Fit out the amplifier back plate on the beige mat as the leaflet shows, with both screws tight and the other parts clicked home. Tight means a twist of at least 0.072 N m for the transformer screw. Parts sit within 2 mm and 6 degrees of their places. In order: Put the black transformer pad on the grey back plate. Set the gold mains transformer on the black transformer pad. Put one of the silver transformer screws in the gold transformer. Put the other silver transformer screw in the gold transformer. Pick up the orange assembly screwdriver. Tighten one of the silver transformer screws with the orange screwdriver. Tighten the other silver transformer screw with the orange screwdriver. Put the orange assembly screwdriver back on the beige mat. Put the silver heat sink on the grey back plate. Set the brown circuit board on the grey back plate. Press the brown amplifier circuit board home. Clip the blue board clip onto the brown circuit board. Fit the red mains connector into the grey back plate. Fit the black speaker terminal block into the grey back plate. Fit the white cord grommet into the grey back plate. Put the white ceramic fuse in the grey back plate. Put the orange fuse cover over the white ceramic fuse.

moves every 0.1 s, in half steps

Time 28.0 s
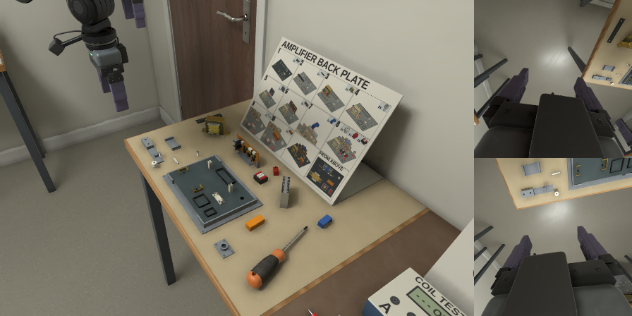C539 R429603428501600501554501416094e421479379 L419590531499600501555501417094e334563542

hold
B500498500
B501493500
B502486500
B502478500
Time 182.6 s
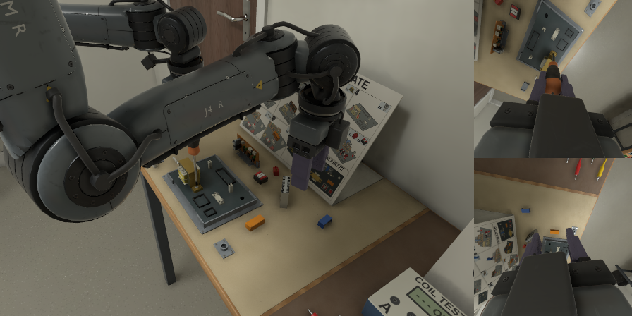C539 R531602361501600499440500420052e464550311 L476608406500600501450501413028e388551416

L499500498502398499500
L498500501500400500500
L500500500500400500500
L500500497500398500500
L500502500500398500500
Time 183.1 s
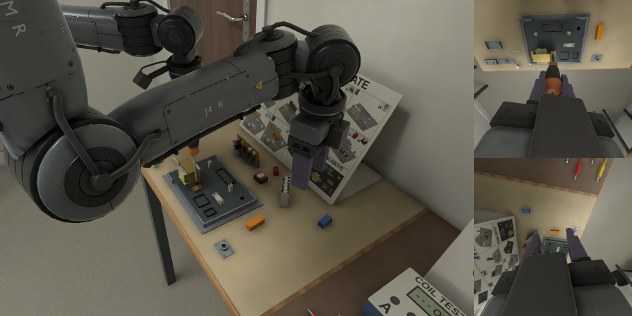C539 R531602361501600499440500420052e464550311 L476608406499600500546501411028e386551419

L500502503500398500500
L500500503500400500500
L498498501500398500500
L497498500500398500500
L497500500500400500500
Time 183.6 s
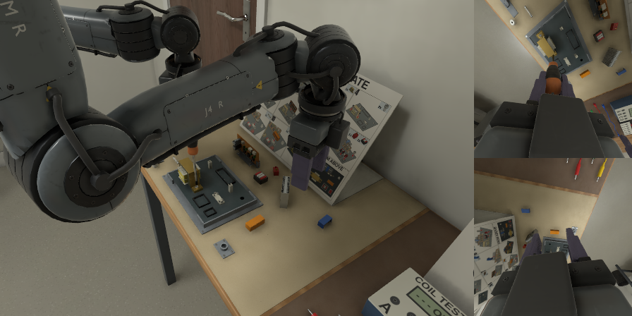C539 R531602361501600499440500420052e464550311 L476608406499600499599501489028e387551421

L500500503498400501500
L501500502498398501500
L503500497501398502500
L500500497501400502500
L499500498500398500500
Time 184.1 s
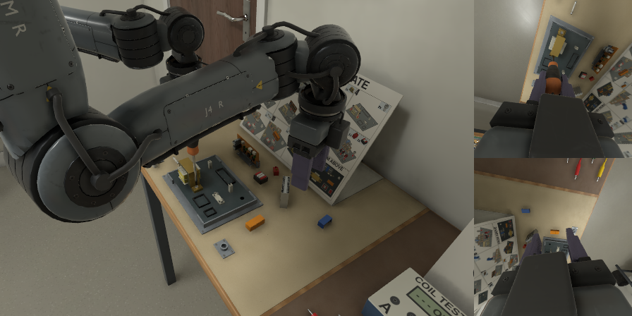C539 R531602361501600499440500420052e464550311 L476608407500600498571502570028e392551423

L497500497500398500500
L500498497501400502500
L502498499501406502500
L501500502500442500500
hold
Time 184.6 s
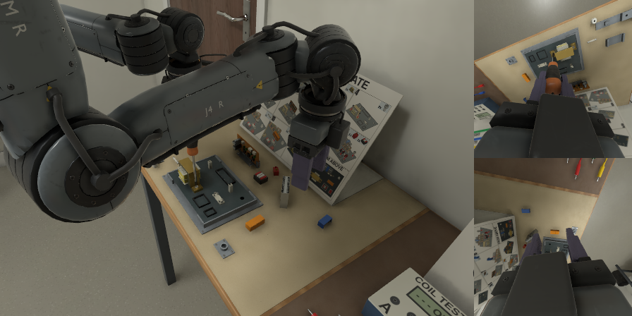C539 R531602361501600499440500420052e464550311 L476608407501600498494502600028e398550424

L500500500500498500500
hold
L500500500
L500506500
L500512500
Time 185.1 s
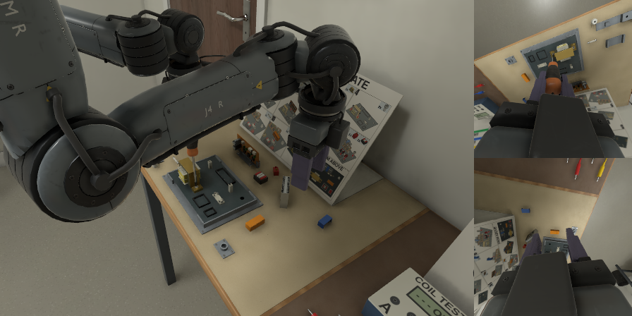C539 R531602361501600499440500420052e464550311 L476608407501600498494502600028e397550423

L500512500
L499514498
L498514501498504501500
L496510498500508500500
L494508500500520500500
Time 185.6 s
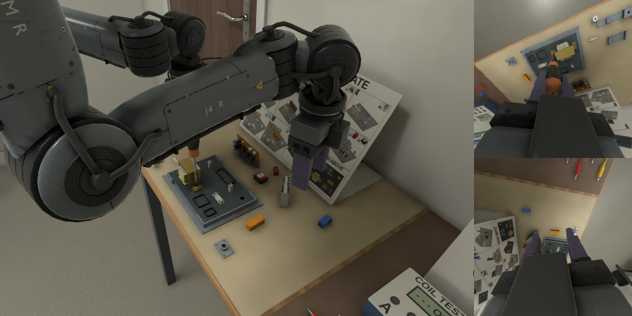C539 R531602361501600499440500420052e464550312 L477609407501600498497502600028e398550421

L494506500500536500500
L493506501500558500500
L496506501501578502500
L497506500501586502500
L497508503501588502500
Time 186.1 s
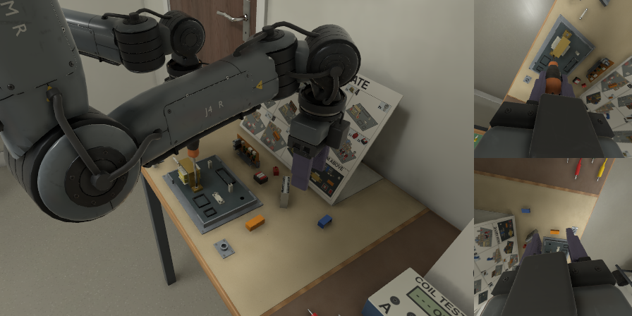C539 R531602361501600499440500420052e464550311 L477609407500600497560502580028e393551421

L497508503501588502500
L497508503503588500500
L498506501503588500500
L498508504502588499500
L498508504502588499500
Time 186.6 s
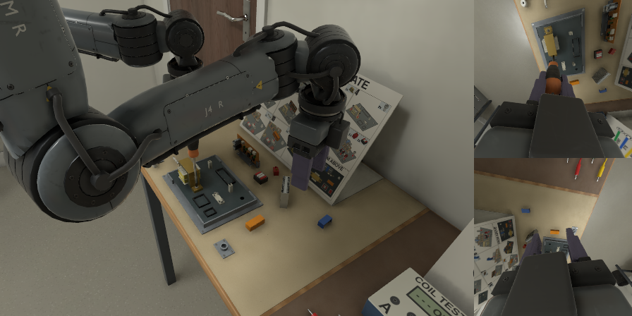C539 R531602361501600499440500420052e464550311 L477609406498600497600502509028e389551420

L498506501503588497500
L501506502503588497500
L503508503502588499500
L500508503502588496500
L500506500502590496500
